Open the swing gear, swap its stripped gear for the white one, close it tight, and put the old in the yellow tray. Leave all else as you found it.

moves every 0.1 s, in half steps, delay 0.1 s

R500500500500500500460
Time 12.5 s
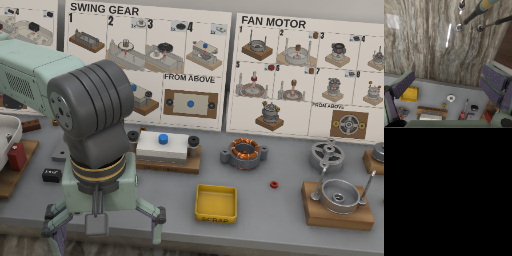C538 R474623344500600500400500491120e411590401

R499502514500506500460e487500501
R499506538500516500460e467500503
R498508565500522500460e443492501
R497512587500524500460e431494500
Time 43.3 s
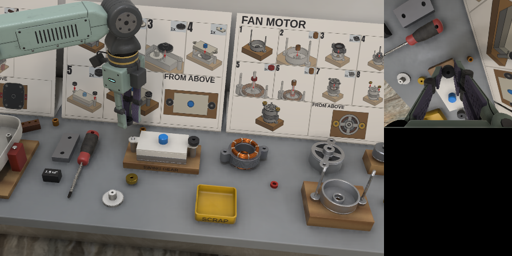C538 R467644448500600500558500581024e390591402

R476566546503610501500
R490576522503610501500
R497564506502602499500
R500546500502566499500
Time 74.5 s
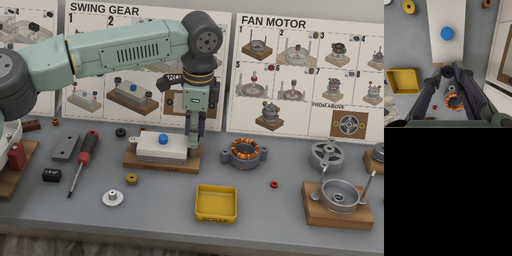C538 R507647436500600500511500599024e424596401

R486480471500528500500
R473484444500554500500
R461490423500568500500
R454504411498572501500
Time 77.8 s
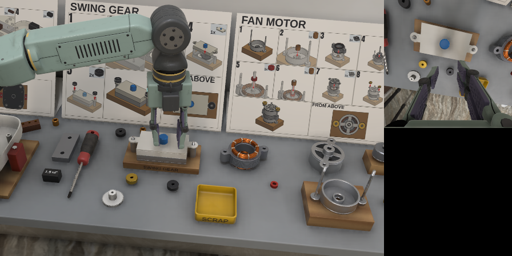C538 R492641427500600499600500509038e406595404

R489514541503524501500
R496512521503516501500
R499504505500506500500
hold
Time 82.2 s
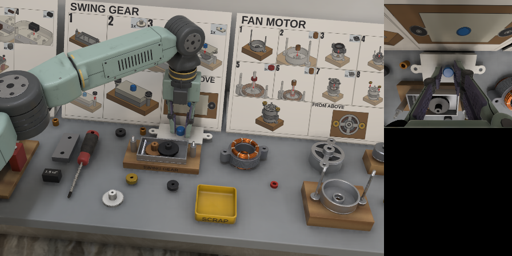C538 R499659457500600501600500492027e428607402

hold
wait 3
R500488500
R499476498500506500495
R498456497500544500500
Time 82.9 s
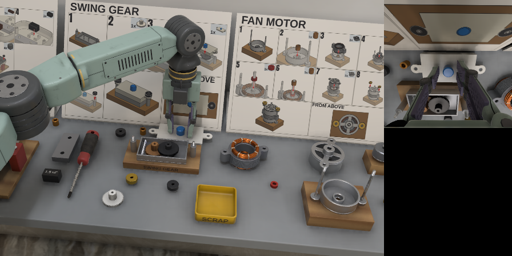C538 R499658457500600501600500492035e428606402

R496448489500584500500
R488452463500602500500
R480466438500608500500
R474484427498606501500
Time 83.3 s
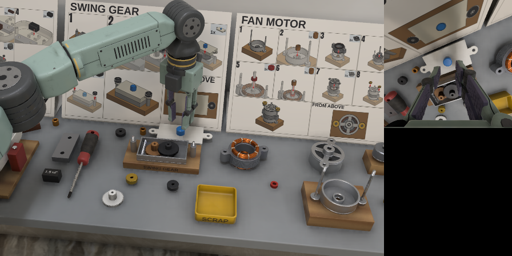C538 R498648453500600501583500445030e424602402

R475496424498610501500e434506513
R481508444498608501500
R486516464498600501500
R493512483498562501500
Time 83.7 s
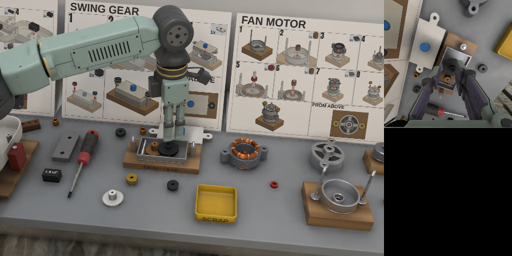C538 R493647439500600501519501402030e411602405

hold
R500500500498504501500
R502500499
hold
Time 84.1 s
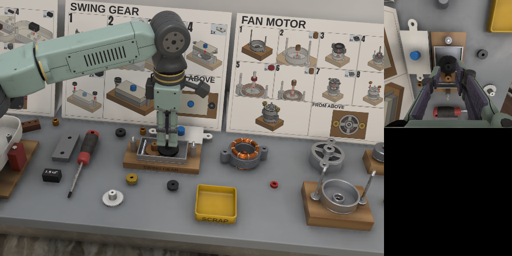C538 R492648437500600500491500400030e409603405

R500502500
R500510500
R500518500
R500522500
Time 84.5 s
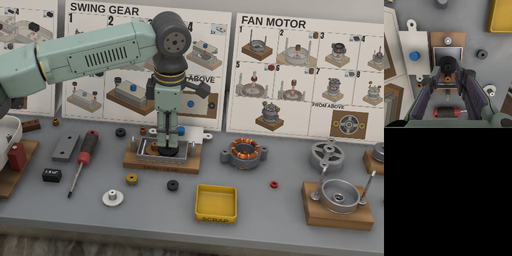C538 R492649437500600500491500400030e409603405

R500520500
R500514500
R500510500
hold
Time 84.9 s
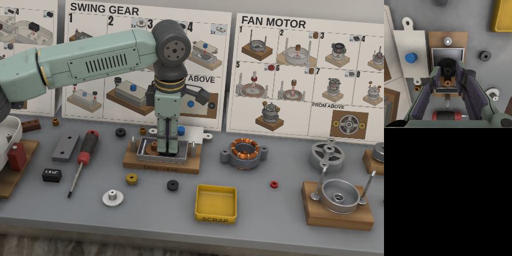C538 R492653437500600500491500400030e409605405

hold
R501500502500500500479
hold
R500500500
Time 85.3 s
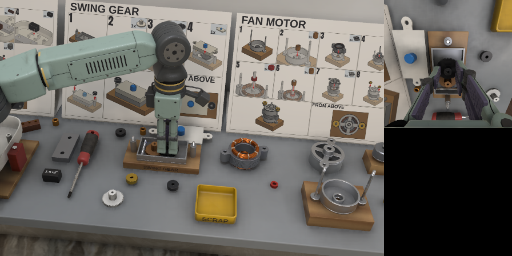C538 R492654437500600500491500400030e409605406

hold
hold
hold
hold
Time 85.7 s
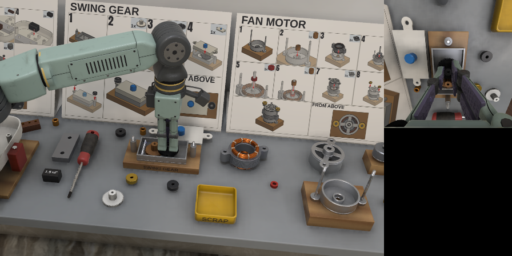C538 R492654437500600500491500400014e409605406

R500500500500500500495
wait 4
R500492500
R500484500
R500472500
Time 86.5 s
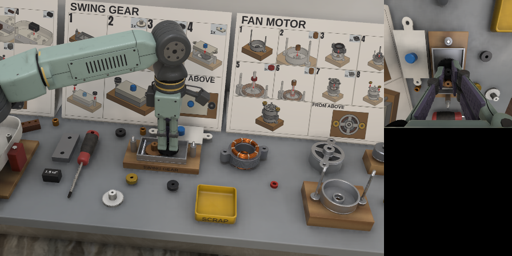C538 R492653437500600500491500400014e409605405

R498466497
R493462481
R489462460
R482476437
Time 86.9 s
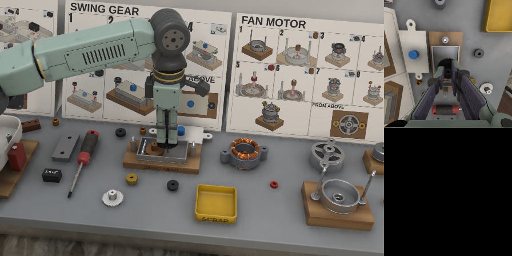C538 R492646434500600500491500400014e408602405

R475490417
R472500408
R474504411
R479528424
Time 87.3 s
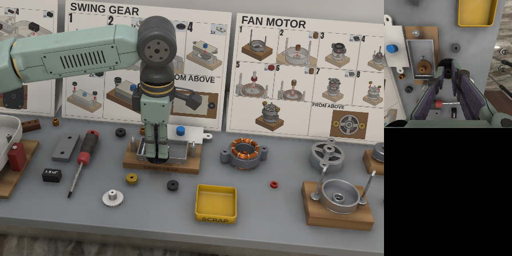C538 R487643417500600501491501400014e400599405

R484552444e478532506
R491564468
R496560489
R500544500
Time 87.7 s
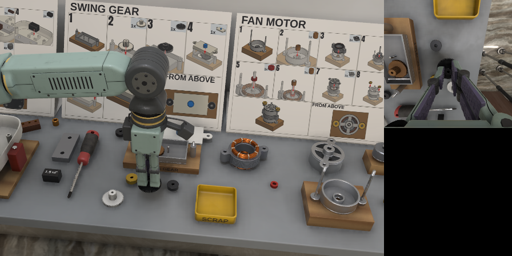C538 R484654407500600500491500400014e394604406

R500528500
R500516500
R500510500
hold
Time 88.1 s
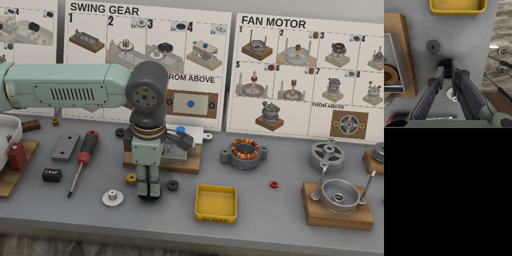C538 R484659407500600500491500400014e394607406

R500502500500500500514
R500502500500500500513
hold
R500500500
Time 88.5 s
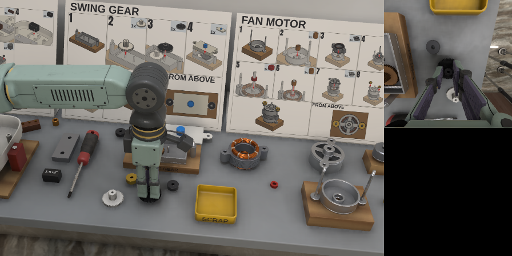C538 R484660407500600500491500400024e394608406

hold
hold
R500488500
R500474500
R501452502
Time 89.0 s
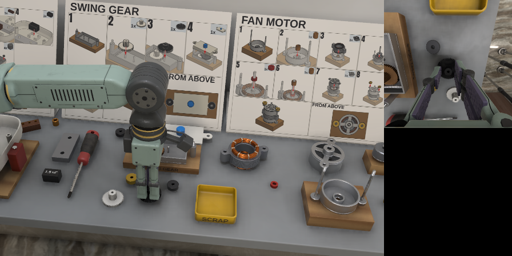C538 R484659407500600500491500400027e394607406

R501438506
R500438532
R501452562
R501474585
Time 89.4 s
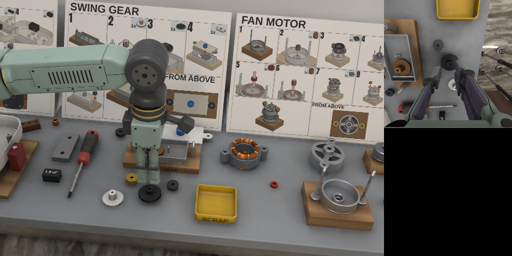C538 R484648410500600500491500400027e395602405

R503492593
R502504596
R502512589
R501522562
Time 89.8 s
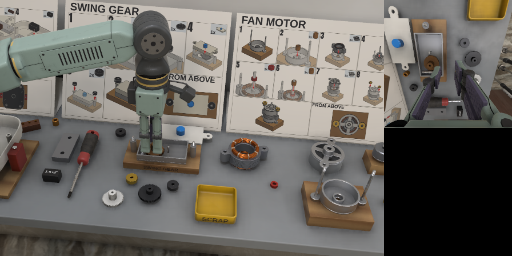C538 R484644428500600499491499400027e399601405

R501528534
R499522514
hold
hold
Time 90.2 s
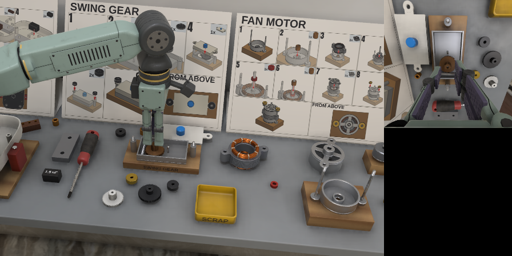C538 R484649437500600499491499400027e402603406

hold
R502512499
R502522499
R500528500
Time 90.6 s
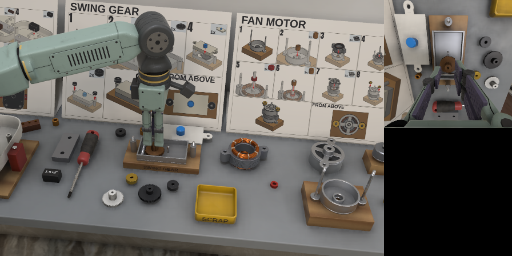C538 R485650437500600500491500400027e401604406

R498524501
R500518500
R500510500
R500504500
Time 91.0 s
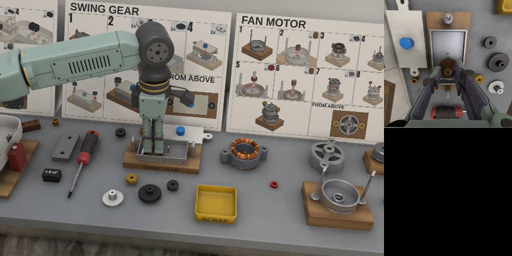C538 R484655437500600500492500400027e401606406

hold
R500500500502500499481
hold
hold
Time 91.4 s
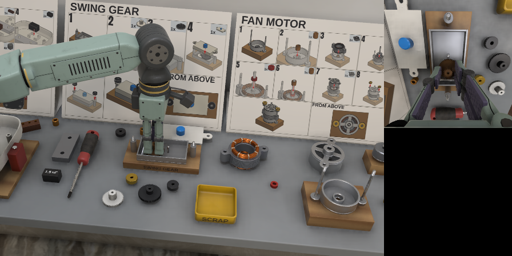C538 R484655437500600501491500400027e400606406

hold
hold
hold
hold
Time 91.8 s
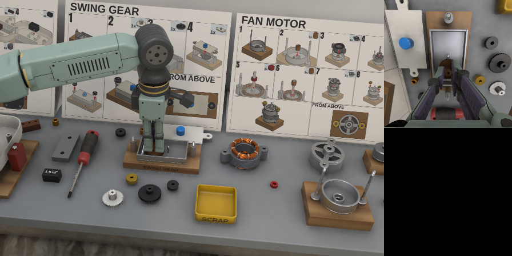C538 R484655437500600501492501400013e400606406

R500500500500500500504
hold
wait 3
R500492500
R500484500
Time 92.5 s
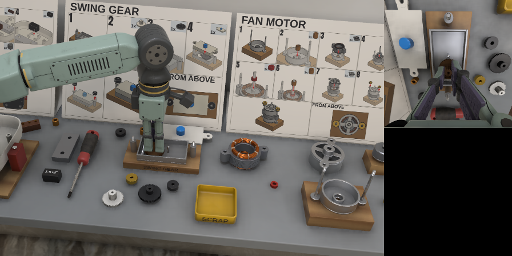C538 R484655437500600501492501400013e400606406

R500472500
R502466496
R517462481
R532464463
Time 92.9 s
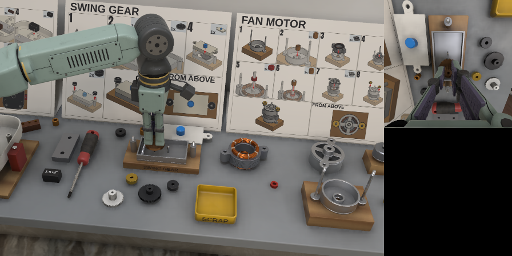C538 R485649437500600501492501400013e401604406

R549474442
R564490426
R570500421
R570502421e554504494
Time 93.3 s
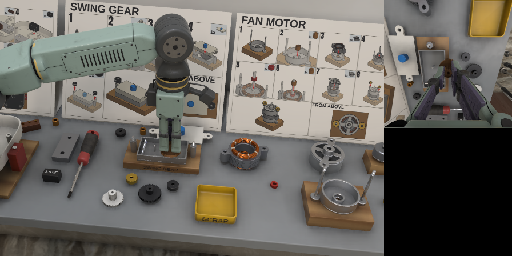C538 R496645424500600501492501400013e408600405

R568500422
R569502419497500499500
R565508424
R560518431
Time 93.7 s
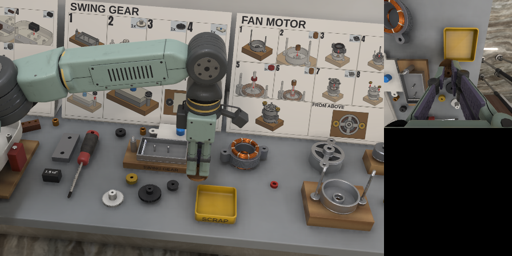C538 R510645407500600500492500400013e420600403

R542530453
R520536479
R504526495
hold
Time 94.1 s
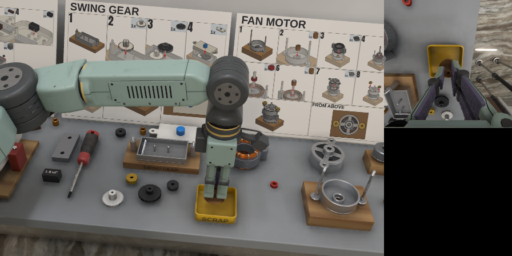C538 R518652399500600500492500400013e428602401

hold
hold
R506506506
R511516512
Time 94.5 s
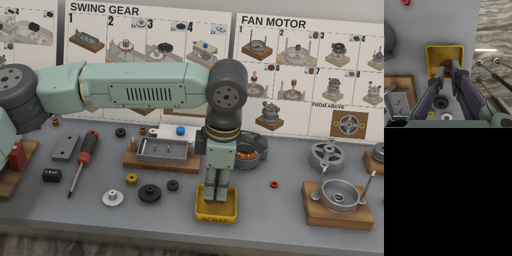C538 R517652399500600500492500400013e428603401

R510526510
R504530507
R501528502
R500524500
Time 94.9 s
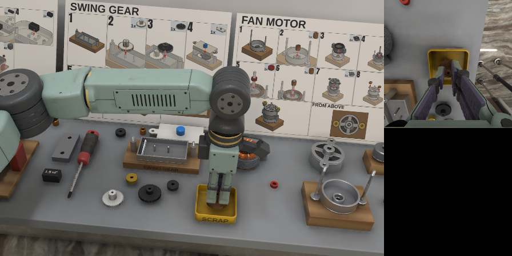C538 R519657401500600500492500400013e429605401

R500516500
R501508502
R501504502
R500502500500500500514
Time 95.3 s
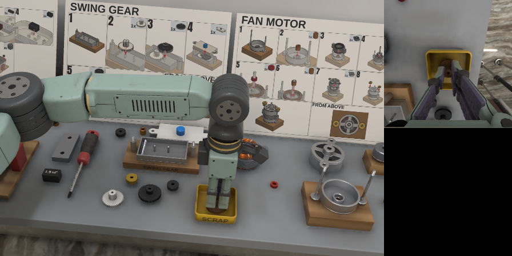C538 R519660401500600500492500400013e429607401

R500500500500500500513
hold
R500500500
hold
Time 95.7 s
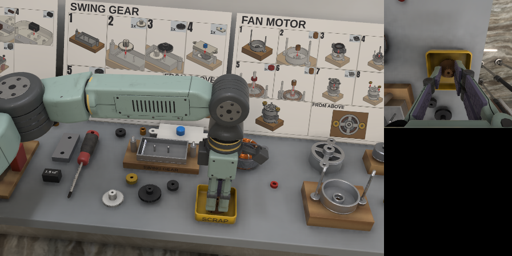C538 R519660401500600500492500400026e429607401

hold
R500484500
R497468499500502500504
R482448501500518500500
R463440503500538500500
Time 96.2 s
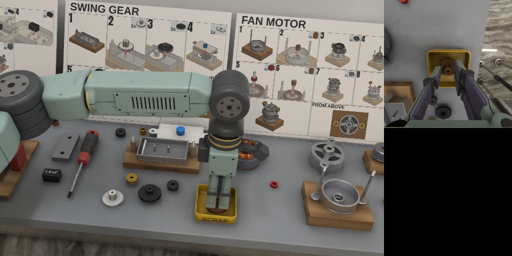C538 R519657401500600500491500400028e429606401

R429456504500548500500
R401482504501548502500
R388498507500546500500
R386500506498546501500
